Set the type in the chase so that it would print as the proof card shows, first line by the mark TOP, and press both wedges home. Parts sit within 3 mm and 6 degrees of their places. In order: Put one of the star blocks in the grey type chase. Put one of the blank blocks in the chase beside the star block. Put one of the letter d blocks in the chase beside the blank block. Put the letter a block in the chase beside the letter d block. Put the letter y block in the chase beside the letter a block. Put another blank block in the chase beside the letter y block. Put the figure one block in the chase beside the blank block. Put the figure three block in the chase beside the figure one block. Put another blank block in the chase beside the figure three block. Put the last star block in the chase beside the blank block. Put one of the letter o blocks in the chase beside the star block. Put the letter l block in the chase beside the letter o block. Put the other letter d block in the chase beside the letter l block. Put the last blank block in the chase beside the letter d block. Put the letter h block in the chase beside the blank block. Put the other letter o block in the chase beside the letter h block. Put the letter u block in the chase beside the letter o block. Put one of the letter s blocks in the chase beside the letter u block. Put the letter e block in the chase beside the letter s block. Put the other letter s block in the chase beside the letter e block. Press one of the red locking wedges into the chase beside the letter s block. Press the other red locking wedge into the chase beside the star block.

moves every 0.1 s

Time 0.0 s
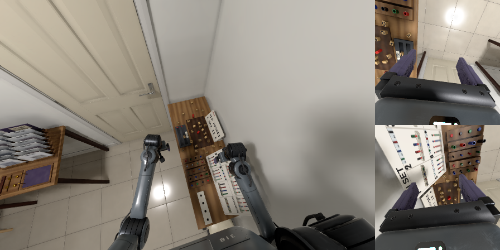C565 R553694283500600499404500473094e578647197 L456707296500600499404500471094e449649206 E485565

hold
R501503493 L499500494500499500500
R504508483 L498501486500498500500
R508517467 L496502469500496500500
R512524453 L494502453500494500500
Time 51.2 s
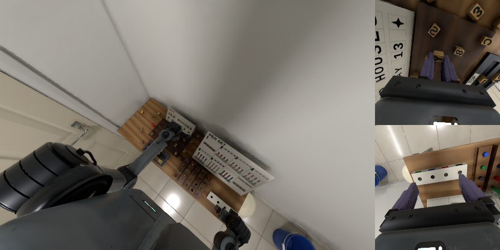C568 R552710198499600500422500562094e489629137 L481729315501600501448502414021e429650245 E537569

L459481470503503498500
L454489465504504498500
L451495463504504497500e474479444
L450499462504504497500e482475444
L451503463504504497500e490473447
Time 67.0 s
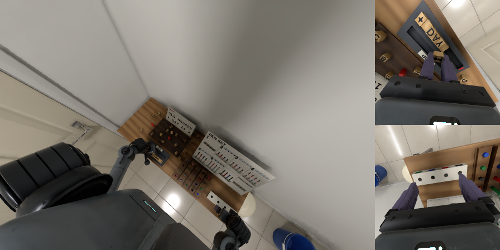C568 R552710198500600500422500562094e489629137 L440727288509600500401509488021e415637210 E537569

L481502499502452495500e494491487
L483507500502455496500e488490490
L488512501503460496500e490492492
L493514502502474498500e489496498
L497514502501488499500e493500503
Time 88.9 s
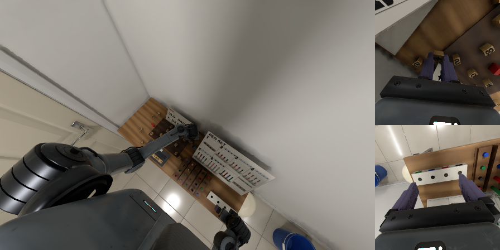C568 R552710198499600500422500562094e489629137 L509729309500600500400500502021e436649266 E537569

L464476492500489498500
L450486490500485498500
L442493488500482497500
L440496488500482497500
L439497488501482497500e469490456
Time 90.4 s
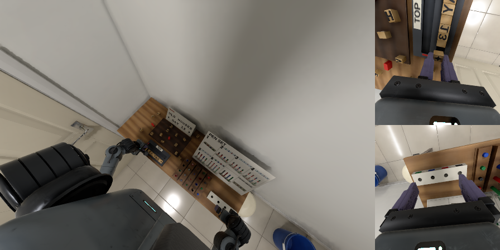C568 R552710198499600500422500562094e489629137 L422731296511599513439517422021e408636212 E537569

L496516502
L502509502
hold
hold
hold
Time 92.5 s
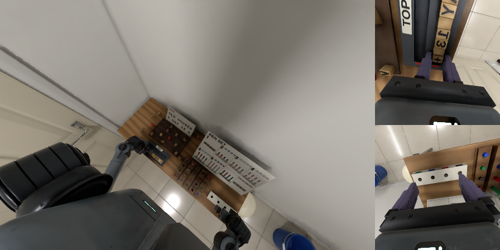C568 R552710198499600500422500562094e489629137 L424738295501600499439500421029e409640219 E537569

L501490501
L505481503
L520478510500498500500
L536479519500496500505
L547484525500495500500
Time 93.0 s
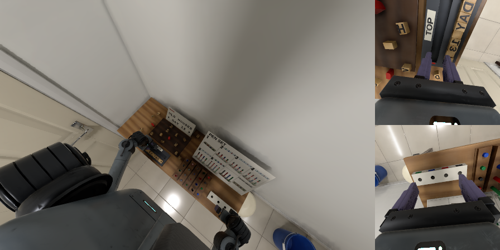C568 R552709198499600500422500562094e489629137 L435728301501600500442500418029e415642219 E537569

L549490527500494500500
L550495526500494500500
L551498526500494500500
L551502527500494500500
L550505528500494500500e511509544
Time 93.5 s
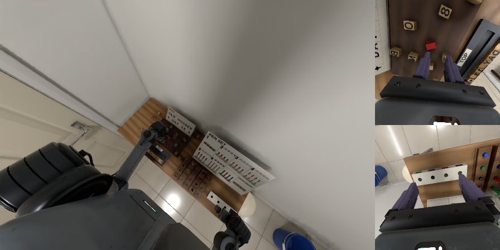C568 R552709198500600500422500562094e489629137 L463727315501600499452500412034e422648235 E537569

L545508526500495500500e513507542
L538509522500496500500e516504534
L527508514500497500500
L516505508
L506503503
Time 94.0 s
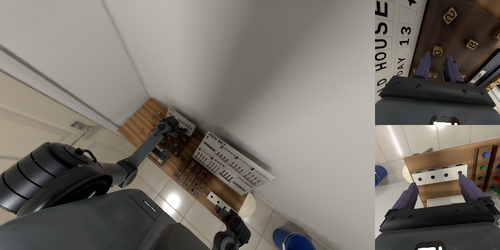C568 R552710198499600500422500562094e489629137 L479731324500600499457499410034e429650252 E537569

hold
hold
hold
L500506500
L501512500
L501514500
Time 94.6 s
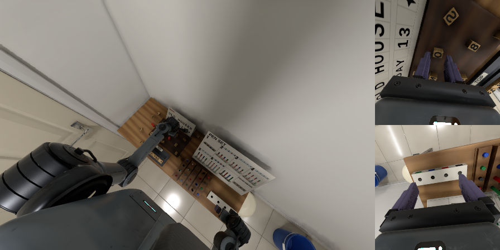C568 R552710198499600500422500562094e489629137 L479734324500600499457499410034e429650253 E537569

L500512500
hold
L500502500
hold
L500500500500500500479
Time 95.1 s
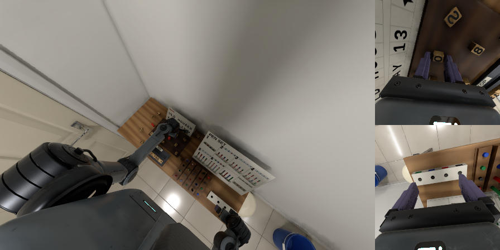C568 R552710198499600500422500562094e489629137 L479737324500600499457499410034e429650255 E537569

hold
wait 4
L500501500500500500491
hold
hold
L500491499
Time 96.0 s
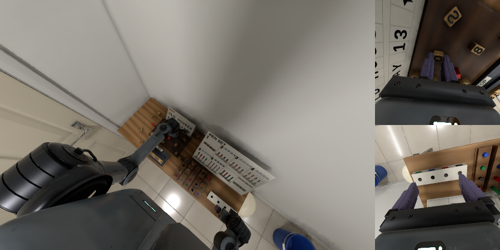C568 R552710198499600500422500562094e489629137 L479737324500600499457499410021e429650255 E537569

L498481496
L492474483498502501500
L485474468496505502500
L479482455495507502500
L474491448494508503500
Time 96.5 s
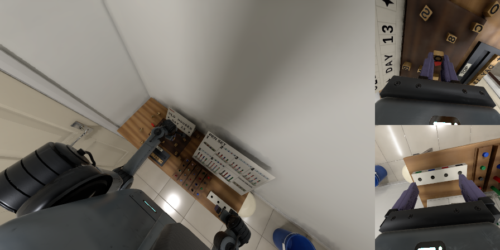C568 R552710198499600500422500562094e489629137 L473726311498600495451495413021e424649241 E537569

L473500444494508504500
L474507444494508504500
L477513451495507504500
L481517461496506503500
L488517477
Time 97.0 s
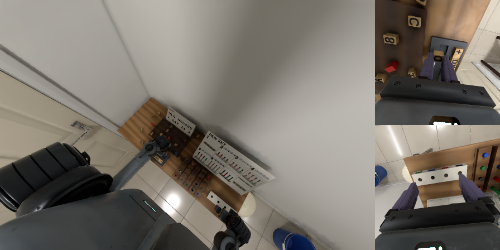C568 R552710198499600500422500562094e489629137 L460730284490599487441483421021e410643226 E537569

L495515490499501500500
L499509497
hold
hold
L500502499
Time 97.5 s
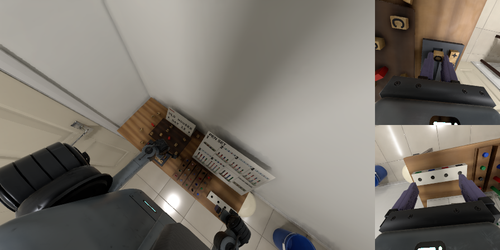C568 R552710198499600500422500562094e489629137 L458734281490599486440483422021e409643226 E537569

L501505499e498501506
L501505501
L501503503
L501503500503500497500
L501504498507500494500
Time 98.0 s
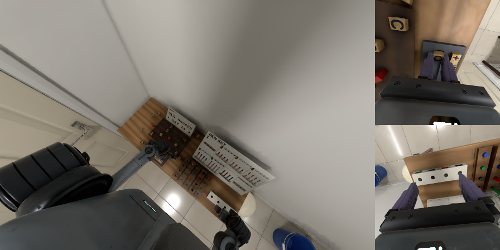C568 R552710198499600500422500562094e489629137 L458737281493599489439487422021e407643228 E537569

L501504498509500493500
L501503498509500494515
L501502499506500496508
L501502500502500498500
L501502500
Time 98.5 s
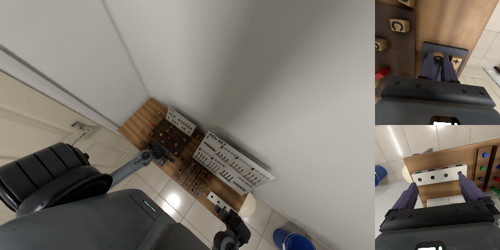C568 R551710198499600500422500562094e489629137 L459738281500600499439500421021e398639228 E537569

hold
hold
hold
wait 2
L499490502500501500500
L499481507500503500500
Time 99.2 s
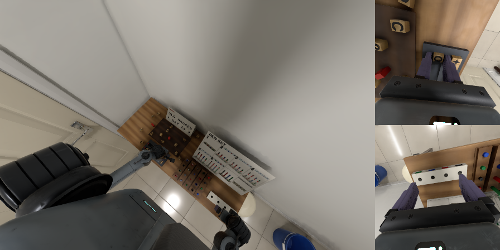C568 R552710198499600500422500562094e489629137 L459737281500600499438500421029e398639228 E537569

L496480524500508500500
L493482543500515500505
L491487556500519500500
L489492559500521500500e530518530
L488495559500521500500
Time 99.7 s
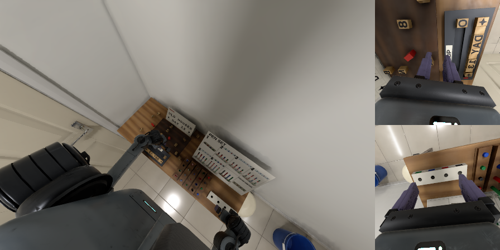C568 R552710198500600500422500562094e489629137 L455728304500600500419500441034e409645234 E537569

L487495559500521500500
L486497559500521501500
L486499560500522501500
L487500560500522500500
L489501559500521500500
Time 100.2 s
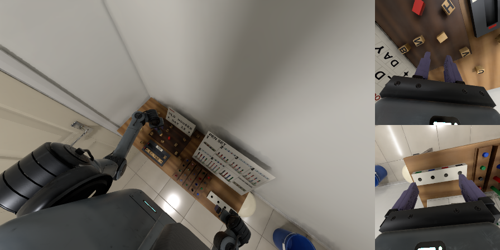C568 R552710198499600500422500562094e489629137 L448727336500600499402500479034e417648262 E537569

L490504558500521500500
L490506557500521500500
L490506554500519500500
L491506547501516500500
L493506532501511500500
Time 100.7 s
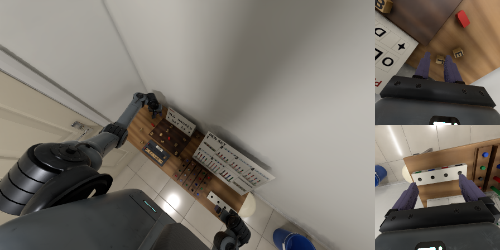C568 R552710198499600500422500562094e489629137 L444730366500600499401500516034e418636295 E537569

L495505518500507500500
L498503507
L500501502
L500501499
hold
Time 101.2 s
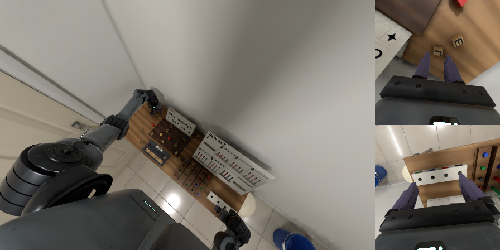C568 R552710198499600500422500562094e489629137 L442732371500600499403500522034e420633301 E537569

hold
hold
L500504500
L500509501
L500512501
L501513502
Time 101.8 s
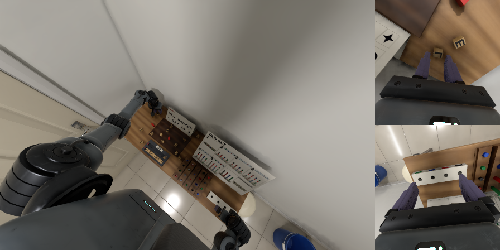C568 R552710198499600500422500562094e489629137 L442735371500600499402500522034e422632303 E537569

L500512500
L500508500
L500504500
hold
hold
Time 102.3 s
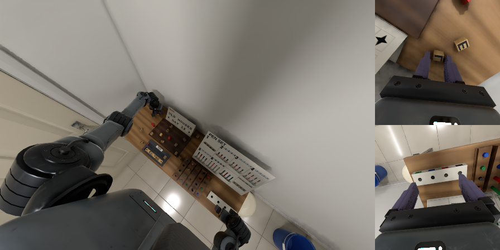C568 R552710198499600500422500562094e489629137 L442739372500600499402500522034e424631305 E537569

L500500500500500500479
hold
L500500500
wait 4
L500500500500500500491
hold
hold
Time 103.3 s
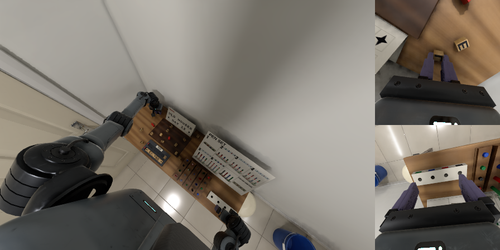C568 R552710198499600500422500562094e489629137 L442739371500600499402500522021e424631305 E537569

L501490500
L501480498500499500500
L502474485500494501500e478512477
L504473468500488502500
L506480452500483503500
